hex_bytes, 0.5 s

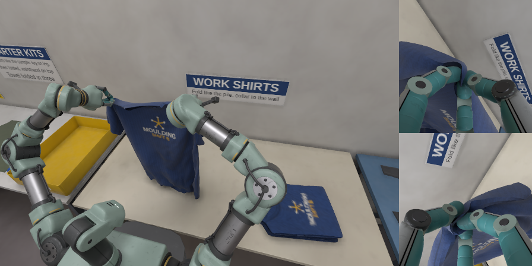R -42 449 658, 7 53 85, -21 83 -51, 8, tips 0 -11 148, -6 1 137, -16 9 148. L -405 449 753, 22 53 82, 13 -85 51, 0, tips 0 4 147, 11 -7 149, -5 -5 148. Base. Camera 1045, -3 66 75, 100 4 0

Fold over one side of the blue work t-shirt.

7F93B556297F7AE810FFF800800800800800800800800800739C4958067E7FC806B69800800800800800800800800800800800800
